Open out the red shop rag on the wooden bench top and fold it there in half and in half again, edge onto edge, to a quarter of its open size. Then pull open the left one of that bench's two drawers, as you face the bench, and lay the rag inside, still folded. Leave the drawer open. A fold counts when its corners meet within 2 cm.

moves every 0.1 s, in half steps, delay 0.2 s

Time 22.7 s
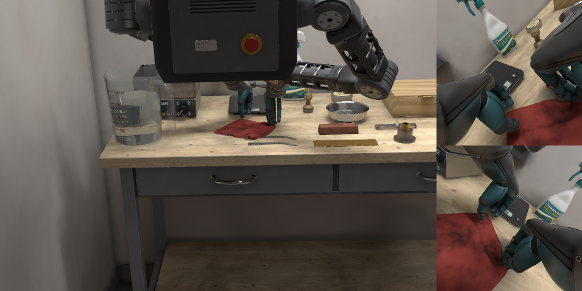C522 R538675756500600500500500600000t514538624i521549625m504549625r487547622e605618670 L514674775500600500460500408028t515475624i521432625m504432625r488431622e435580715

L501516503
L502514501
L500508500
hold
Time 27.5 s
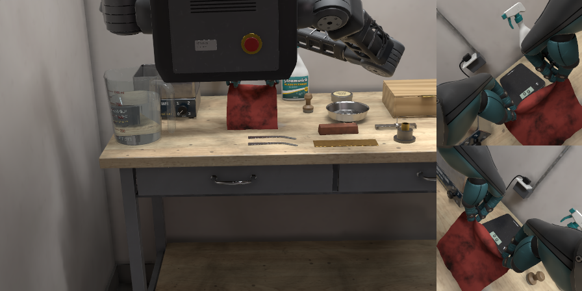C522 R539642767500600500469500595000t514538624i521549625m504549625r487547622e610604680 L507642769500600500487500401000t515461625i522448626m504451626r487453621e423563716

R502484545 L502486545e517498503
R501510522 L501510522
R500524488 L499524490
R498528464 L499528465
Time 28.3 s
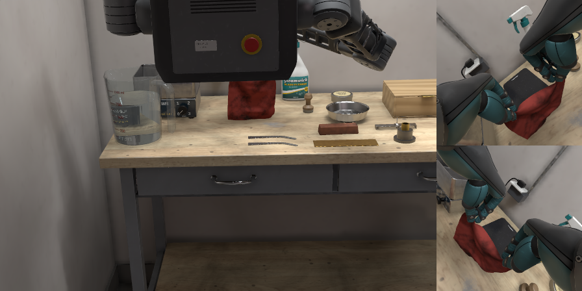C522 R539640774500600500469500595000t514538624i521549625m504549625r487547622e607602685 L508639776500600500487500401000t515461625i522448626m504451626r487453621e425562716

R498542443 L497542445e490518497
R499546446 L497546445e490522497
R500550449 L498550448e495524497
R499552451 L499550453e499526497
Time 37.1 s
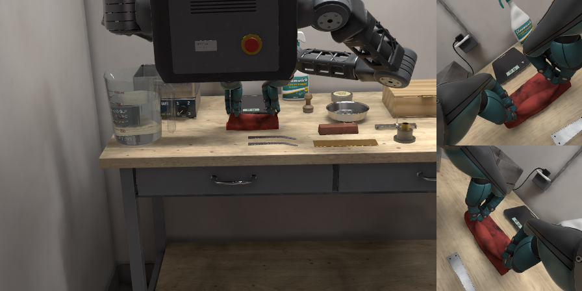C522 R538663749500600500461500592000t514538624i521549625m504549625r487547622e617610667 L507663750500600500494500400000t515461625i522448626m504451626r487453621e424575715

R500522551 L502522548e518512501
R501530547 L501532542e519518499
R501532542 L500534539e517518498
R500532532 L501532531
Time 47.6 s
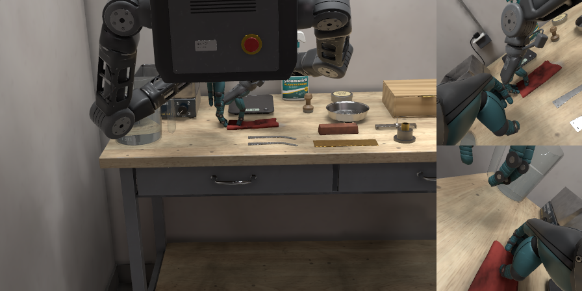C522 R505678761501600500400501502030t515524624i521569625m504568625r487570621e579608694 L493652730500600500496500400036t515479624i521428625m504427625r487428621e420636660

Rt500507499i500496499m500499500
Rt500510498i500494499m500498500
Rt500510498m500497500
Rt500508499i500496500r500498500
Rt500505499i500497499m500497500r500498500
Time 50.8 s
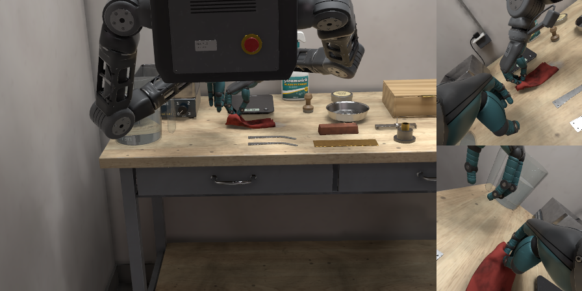C522 R509669761492600500400492501000t516541622i521556624m504557624r487553622e586608692 L493652730500600500496500400036t515479624i521428625m504427625r487428621e420636660

Rt500505499r500499500
hold
R498506499
R489518498500502496500i500495499m501498500
R484528500501502491500r500499500
R486530501501502491500t501505498
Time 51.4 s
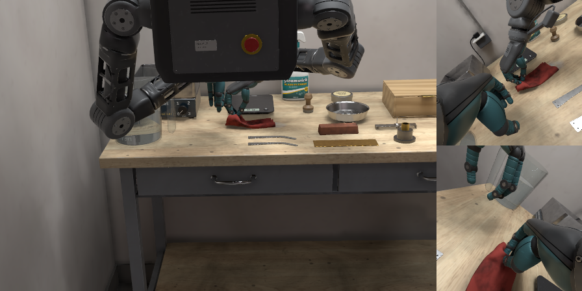C522 R509670761492600500400492501000t516542623i521556625m504556624r487552622e586608692 L493652730500600500496500400036t515479624i521428625m504427625r487428621e420636660

R496526500500502493500t501506498i500494498m500497499
R505518499r500499500
R512512500t500507498
R512510503
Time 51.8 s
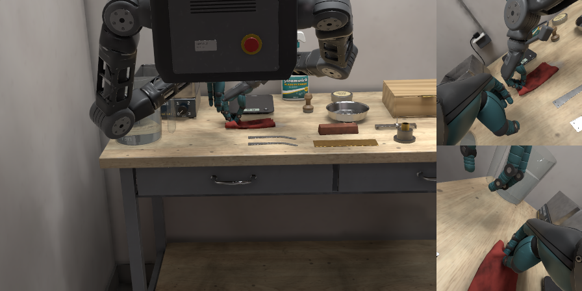C522 R507676761498600500400498503000t516541623i521555625m504555625r487552622e582609693 L493652730500600500496500400036t515479624i521428625m504427625r487428621e420636660

R511508502
Rr500499500
R503504499
hold
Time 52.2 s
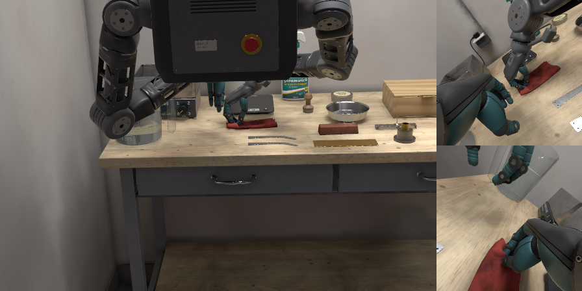C522 R509678762498600500400498503000t516541623i521555625m504555624r487551622e582610692 L493652730500600500496500400036t515479624i521428625m504427625r487428621e420636660

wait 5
Ri499502500m500503500r500503500
hold
Ri499502500
Ri499502500m500503500r500503500
Ri500502500
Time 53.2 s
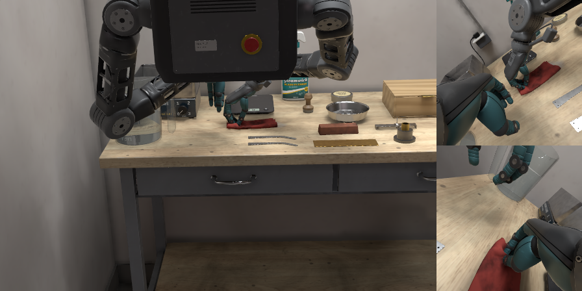C522 R509678762498600500400498503000t516543623i521557625m504557624r487552622e582610692 L493652730500600500496500400036t515479624i521428625m504427625r487428621e420636660

Ri500502500m500503500r501503500
Ri500502500m500503500
Ri500502500r501503500
Ri500502500m500503500
Ri500502500m500503500r501502500
Ri500502500m500503500r500502500
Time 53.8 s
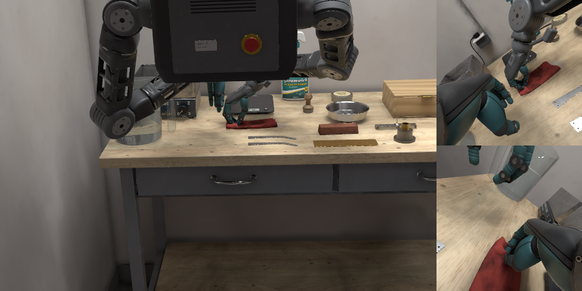C522 R509678762498600500400498503000t516546622i520561625m504561624r488557621e582610692 L493652730500600500496500400036t515479624i521428625m504427625r487428621e420636660

Ri500502500m500504500r500502500
Rt499483503i501505501m500503502r499509500
R497498501499500497500t499472503i501509501m500505502r499510500
R496496500500500496500t500476503i501510501r499509500
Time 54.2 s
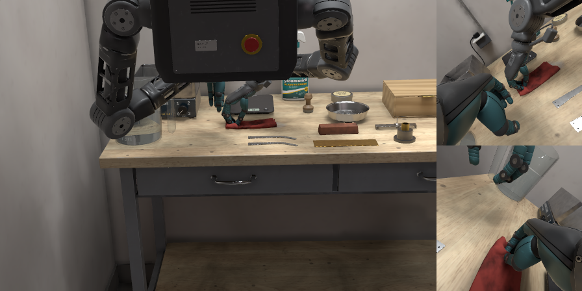C522 R509678762498600500400498503002t516547621i520562625m504565624r489559621e582610692 L493652730500600500496500400036t515479624i521428625m504427625r487428621e420636660

R493498500t500484501i500506500m500504501
R494500499t500494500i500500499
R493500500501500498500t500501500i500498500
R493500500t500504500i500498500m500501500
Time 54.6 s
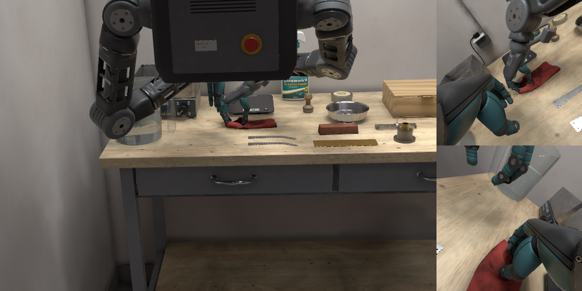C522 R508678762500600500400500503034t515521625i521571626m504569625r487569621e581609693 L493652730500600500496500400036t515479624i521428625m504427625r487428621e420636660

R493500500t500507499m500499499r500495500
R494500499498500499500t501511498i500496499m500496499r500494500
R493500500t501513497i500494498m500495499e496492507
R493498500t501508499i500496499m500497500
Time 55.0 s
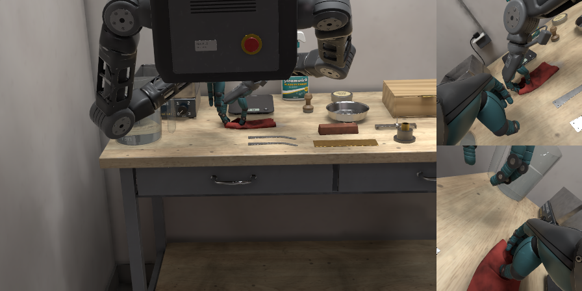C522 R507678762501600500400501503029t515525624i521569625m504568625r487567622e580609693 L493652730500600500496500400036t515479624i521428625m504427625r487428621e420636660

R497498501501500498500t500502500i500499500r500498500
Rt499497501r500498500
Rm500499500r500498500
Rt499497501r500498500
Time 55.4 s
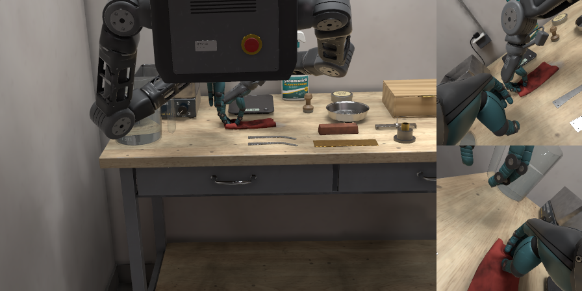C522 R506678762502600500400502503016t516534623i521565624m504565625r487563622e580608694 L493652730500600500496500400036t515479624i521428625m504427625r487428621e420636660

Rt500498501i500501501
Rt500498501
Rr500499500
Ri500499500r500499500
R499500502t500499500r500501500
R497500501t500498500i500501500m500502501r500504500
R495500501t500496500i500502500m500504501r500508500
R497502501499500497500
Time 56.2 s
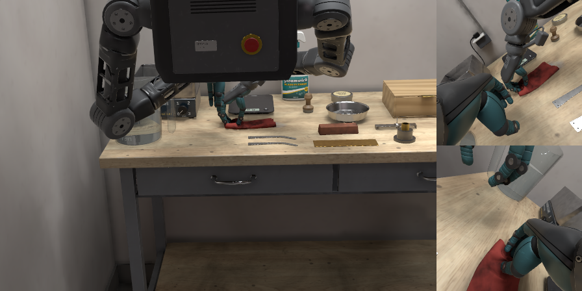C522 R506678762502600500400502503020t515530624i521565625m504564625r487560622e580608694 L493652730500600500496500400036t515479624i521428625m504427625r487428621e420636660

R497500501
R497500501
Rm500501500
hold
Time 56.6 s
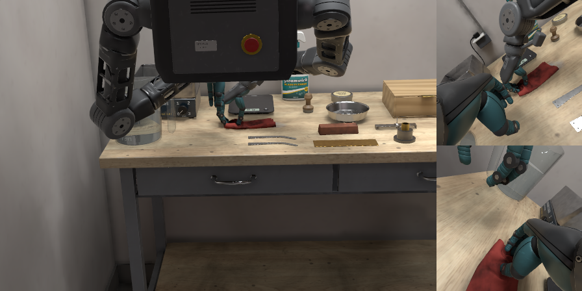C522 R505677762503600500400503503026t515526624i521567625m504567625r487568622e579607695 L493652730500600500496500400036t515479624i521428625m504427625r487428621e420636660

hold
R497504501m500501500
R496506500
R496508500
R498512499i500501500m500502501
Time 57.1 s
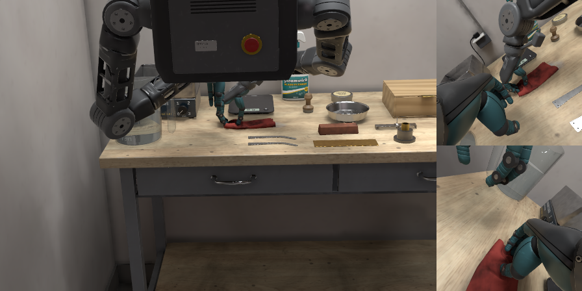C522 R505678762503600500400503503026t515526624i521567625m504567625r487568622e578607695 L493652730500600500496500400036t515479624i521428625m504427625r487428621e420636660

hold
Ri500503501m500504502
hold
Ri500504501
Rt500505500i500497501m500499502r500495500
Rm500498501
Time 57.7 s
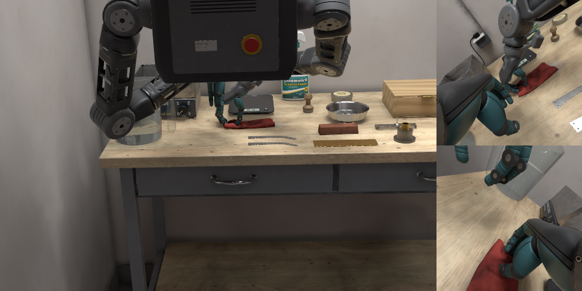C522 R504678762503600500400503503026t515525624i521566625m504566624r487568622e577608695 L494652730500600500496500400036t515479624i521428625m504427625r487428621e420636660

Ri500496500m500497501r500495500
R504512498499500497500t500504500i500494500m500496501r500495500
Rt500504500i500494500m500496501r500495500
R506512497i500494500m500496501r500495500
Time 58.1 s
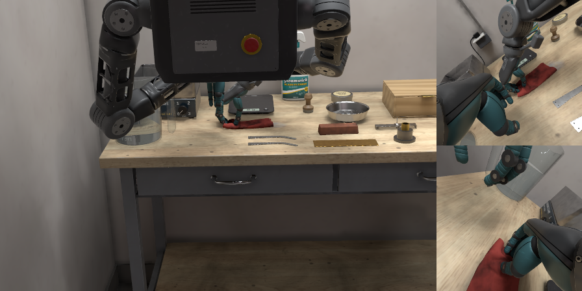C522 R503678762502600500400502503018t515530624i521563626m504563625r487563622e577608695 L493652730500600500496500400036t515479624i521428625m504427625r487428621e420636660

Rt500505500i500493499m500496500r500495500
Ri500493500m500496501r500495500
Rt499505500m500496501r500495500
Rt499506499i500494499m500496500r500495500
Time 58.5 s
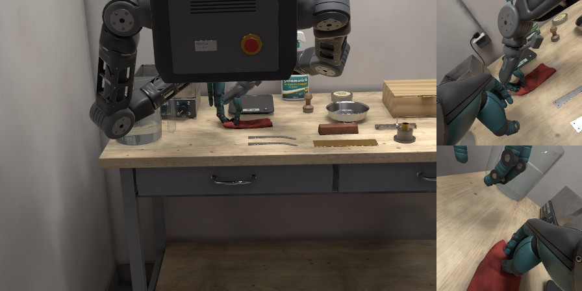C522 R503678763503600500400503503008t516533625i521556626m504557625r487557622e577608695 L493652731500600500496500400036t515479624i521428625m504427625r487428621e420636660

Rt499506500i500493498m500495500r500495500
Rm500496500r500495500
Rt500501499m500496500r500495500
Rt500507498m500499499
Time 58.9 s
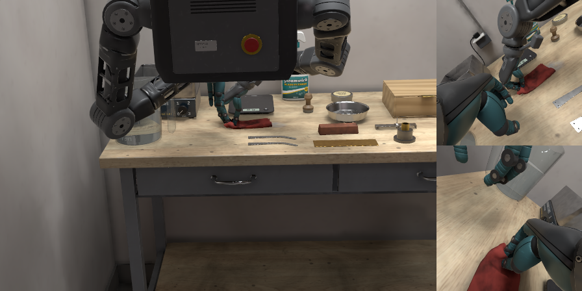C522 R504678763503600500400503503001t515536625i522551626m504552625r487551622e577608695 L493652731500600500496500400036t515479624i521428625m504427625r487428621e420636660

Rt501516495i498491497m500496498
Rt502524492i498488495m500495498
Rt502526491i498486494m500493497
hold
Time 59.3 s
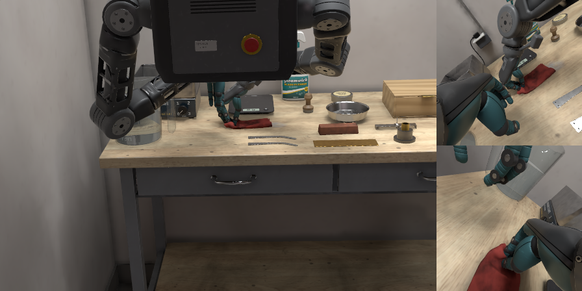C522 R504678763503600500400503503000t515536625i521550626m504551625r487547622e577607695 L493652731500600500496500400036t515479624i521428625m504427625r487428621e420636660

hold
Ri494488495
hold
hold
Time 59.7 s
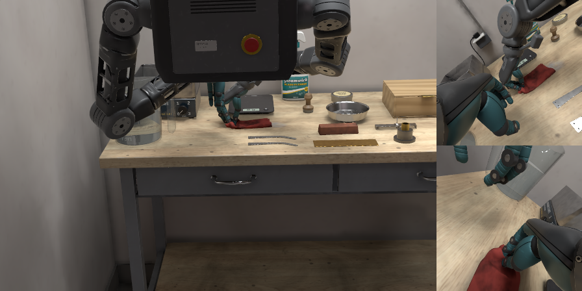C522 R504678763503600500400503503000t515537625i526548625m504551625r487547622e577607695 L493652731500600500496500400036t515479624i521428625m504427625r487428621e420636660

Ri499486494
hold
R506504497499500502500t504522492
R508492498500500504500t504521492i502487495m501494498
R510482499500500507500
